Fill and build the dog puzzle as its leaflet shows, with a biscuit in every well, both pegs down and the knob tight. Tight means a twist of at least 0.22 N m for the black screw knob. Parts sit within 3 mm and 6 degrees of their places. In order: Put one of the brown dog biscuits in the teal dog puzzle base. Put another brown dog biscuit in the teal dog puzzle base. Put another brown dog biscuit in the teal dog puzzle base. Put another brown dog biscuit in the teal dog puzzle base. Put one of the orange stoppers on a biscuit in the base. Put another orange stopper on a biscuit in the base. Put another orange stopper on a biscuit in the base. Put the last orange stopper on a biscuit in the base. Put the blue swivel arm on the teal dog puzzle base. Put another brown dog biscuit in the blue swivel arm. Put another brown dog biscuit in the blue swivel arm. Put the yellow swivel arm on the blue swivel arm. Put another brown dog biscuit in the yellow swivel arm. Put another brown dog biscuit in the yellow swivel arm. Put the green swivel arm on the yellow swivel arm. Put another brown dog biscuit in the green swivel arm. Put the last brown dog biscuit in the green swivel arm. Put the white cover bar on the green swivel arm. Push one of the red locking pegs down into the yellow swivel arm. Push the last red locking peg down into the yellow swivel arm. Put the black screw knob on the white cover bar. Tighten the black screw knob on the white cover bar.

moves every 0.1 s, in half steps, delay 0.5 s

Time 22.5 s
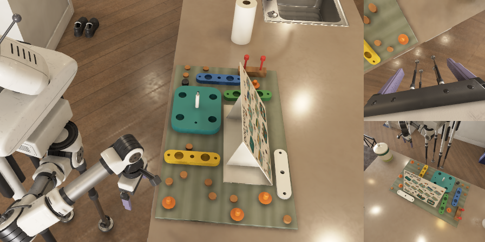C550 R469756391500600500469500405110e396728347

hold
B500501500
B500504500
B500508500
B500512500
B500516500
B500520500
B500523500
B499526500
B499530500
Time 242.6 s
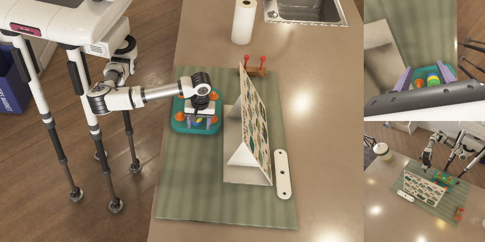C550 R522770469500600501400500507062e433730469

B515455501
B515455501
B515455500
B515455500
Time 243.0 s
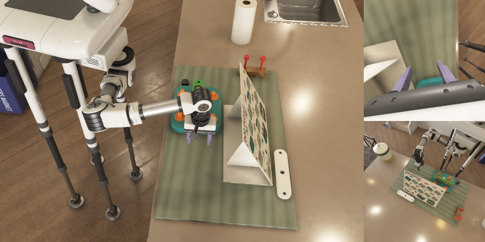C550 R522770450500600501400500507062e433730449

B515456500
B515456500
B515457500
B514458500
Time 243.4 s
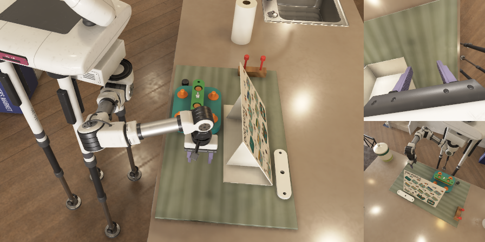C550 R522770429500600501400500506062e433730429

B513460500
B513461500
B513462500
B512464500
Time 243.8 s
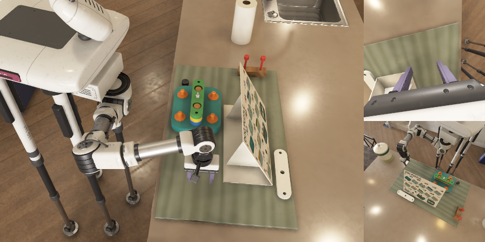C550 R522770408500600501400500506062e433730408

B511466500
B511468500
B510470500
B509473500
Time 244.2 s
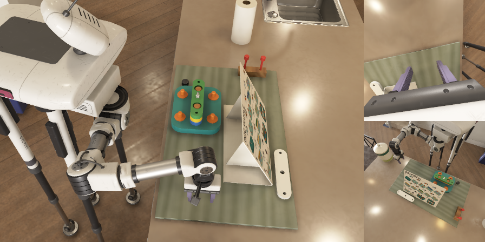C550 R522770390500600501400500506062e433730389

B508475500
B508478500
B507480500
B506483500
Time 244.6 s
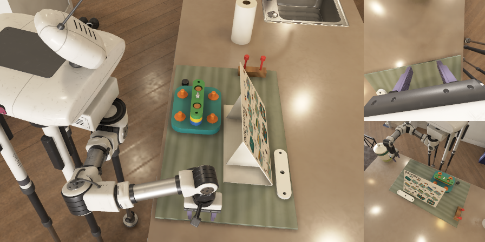C550 R522770376500600501400500506062e433730373

B505486500
B504489500
B502492500
B501495500
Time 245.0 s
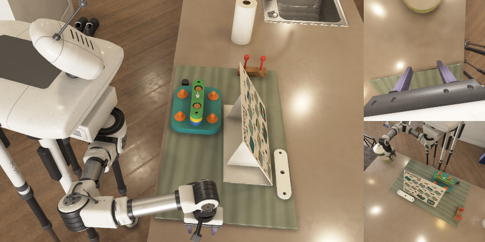C550 R522770363500600501400500506062e433730361

hold
hold
hold
R518504512503500499500
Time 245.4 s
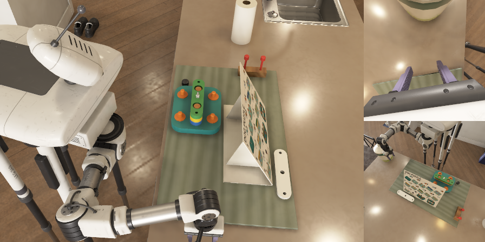C550 R522770357500600501400500506062e433730354

R539506525504500500500
R562508537507500499500
R578510546509502500500
R582508550510502498500
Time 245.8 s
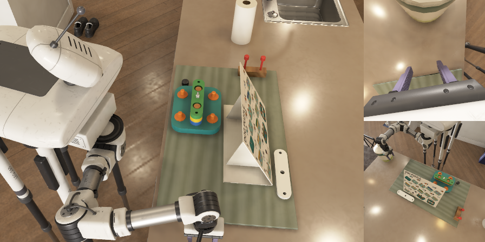C550 R522770356500600501400500506062e433730353

R582506550510500498500
R582508550510500498500
R585510549510500498500
R585508549508500498500
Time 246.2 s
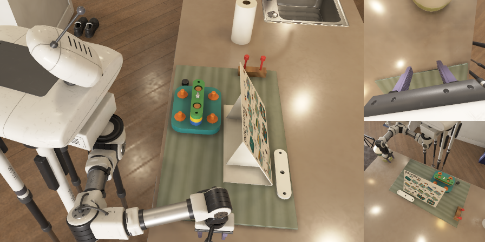C550 R532771362500600505400500507062e441730353

R583508549508502498500
R583510549510502498500
R583514549510500498500
R579518547508500498500
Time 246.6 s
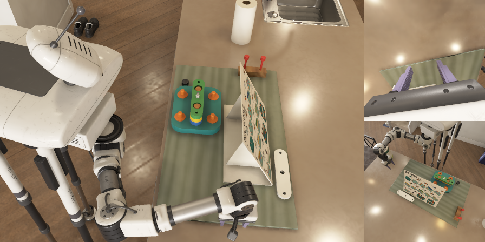C550 R550773374501599513400500507062e459732354

R578520546508500498500
R579520547510500498500
R582520546510502498500
R582520546508502498500
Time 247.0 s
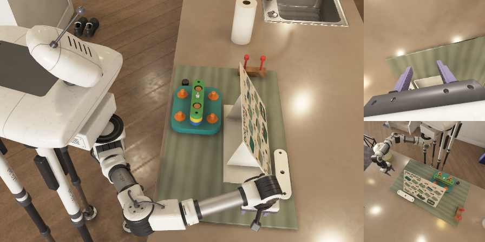C550 R566775383501598519400500508062e478735360

R578520550508500498500
R568522559508500498500
R558522569508502498500
R542522579
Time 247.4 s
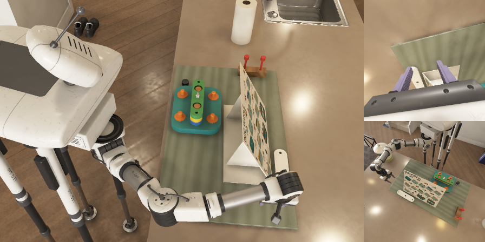C550 R586779395501596527400499508062e494739369

R527522587
R517520591
R510522587
R504532573
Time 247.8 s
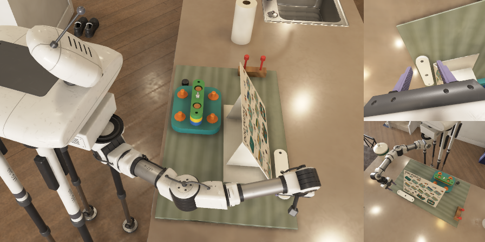C550 R602784407502594533400499509062e510743383

R500542555
R497544530
R498536512
R498520504
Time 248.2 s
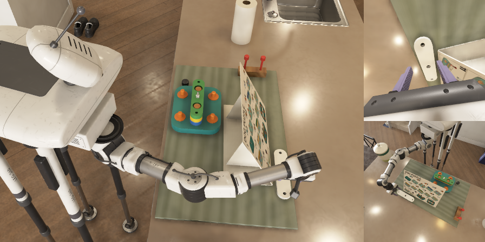C550 R607789427503594534400500509062e516746392

hold
hold
hold
R500500500
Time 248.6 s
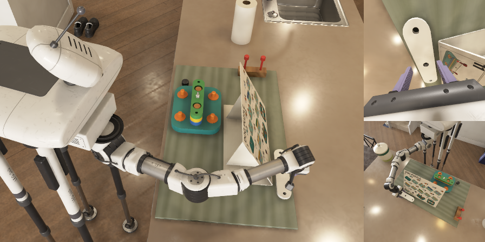C550 R607796436503594534400500509062e518750394

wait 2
R500502500
R500506500
R500510500
R500510500
R500510500
R500510500
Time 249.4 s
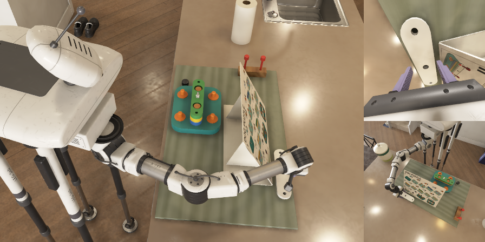C550 R607799437503594534400500509062e518751394

R500510500
R500510500
R500508500
hold
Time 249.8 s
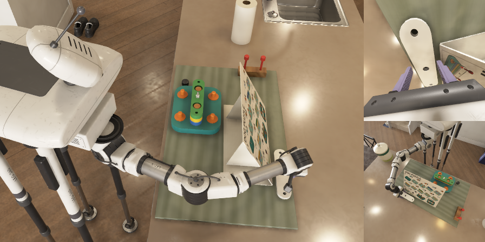C550 R607801437503594534400500509062e518752393

hold
hold
R499500497500500500460
R499500497500500500460
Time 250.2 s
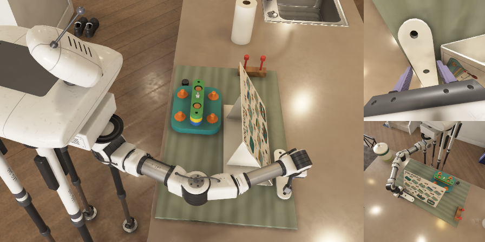C550 R607803437503594534400500509062e518753393

R500500500500500500460
R502500501500500500460
R500500500500500500490
R500500500500500500490
R500500500500500500490
hold
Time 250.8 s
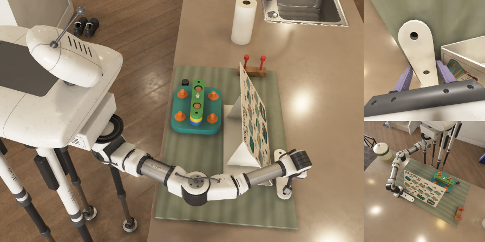C550 R607803437503594534400500509055e518753393

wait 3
R504478497
R505458491
R503452465
R498456436
R494466418
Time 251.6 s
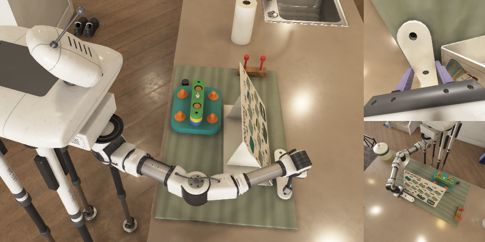C550 R607803437503594534400500509054e518753393

R488478412
R489482410500498500500
R490480408
R491480409
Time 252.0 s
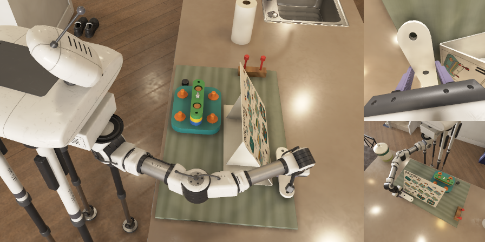C550 R607797433503594534400500509054e518750394

R491482411
R481480415
R472478417
R455472426
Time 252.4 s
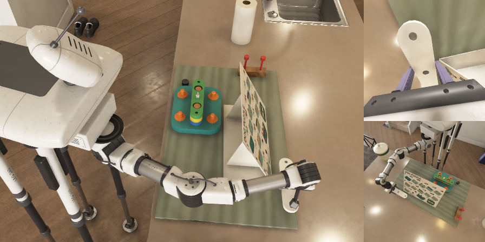C550 R606791414503594535400500509054e514748389

R441470441
R427470459
R419472473
R414470479e414482436
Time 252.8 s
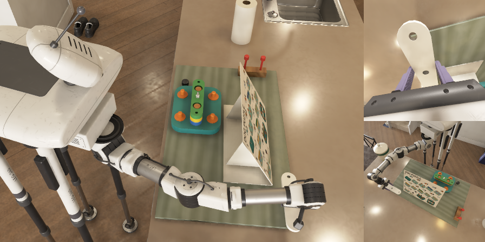C550 R603786395503594535400500508054e513745387

R412470483
R412472487
R413474493
R412478496
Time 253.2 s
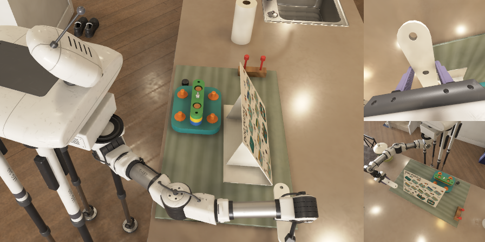C550 R591780382503594534400501508054e501743374

R408482499502498501500
R408484503
R410486504
R411488505
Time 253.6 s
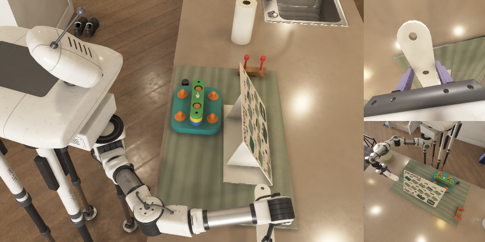C550 R572774377504594534400501508054e482740361

R412490503
R418488504
R426488506e431494497
R443492506
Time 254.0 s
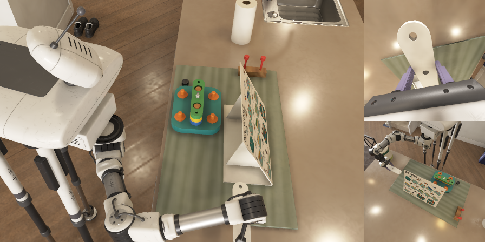C550 R555771377503594534400501508054e463739354

R460494503
R478496502
hold
hold
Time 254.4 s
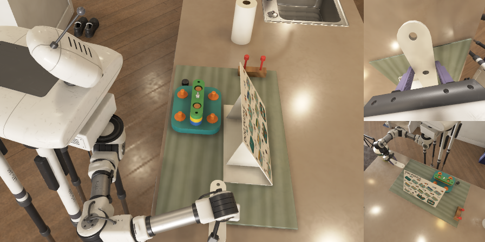C550 R533768377503594534400501508054e445739351

hold
hold
B499503500
B498506500
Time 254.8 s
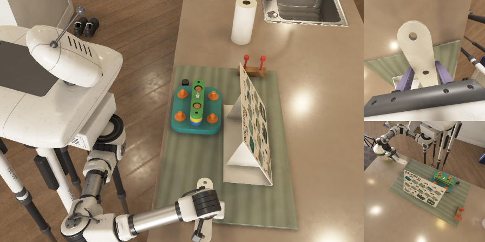C550 R524766378503594535400500508054e436738351

B497510500
B496513500
B494516500
B493518500
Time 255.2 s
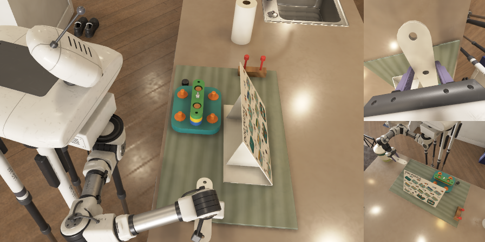C550 R524766378503594535400500508054e436738351

B493521500
R500500500 B492524500
B491527500
B490530501
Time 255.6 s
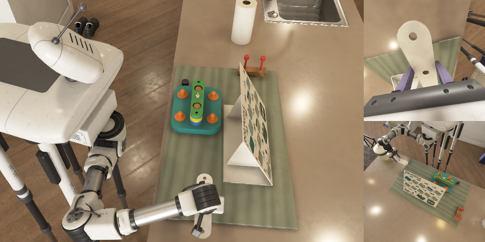C550 R524766383503594535400500508054e436738355

B489532501
B489534500
B488536500
B487538500
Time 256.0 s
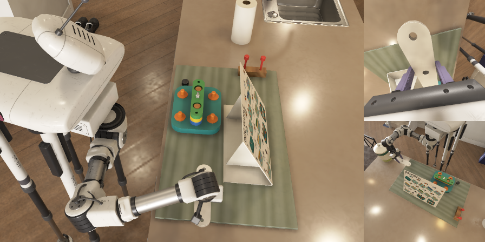C550 R524767393503594535400500508054e436738364

B486540500
B486541500
B486542500
B486543501
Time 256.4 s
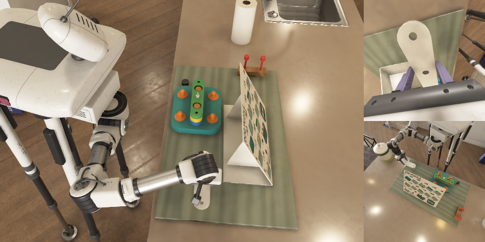C550 R524766409503594535400500507054e436738379

B485544501
B485545500
B485545500
B485545500
